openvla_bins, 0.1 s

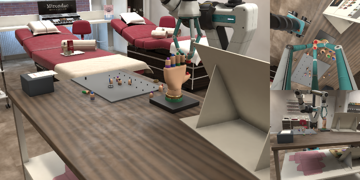R 204 -131 1100, 4 94 33, -82 22 -53, 14, tips 0 -14 198, 12 6 198, -10 6 198. Base. Camera 1285, -2 -94 -33

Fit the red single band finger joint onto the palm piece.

128 133 130 128 128 128 0 128 128 128 128 128 128 128 128 128 128 128 128
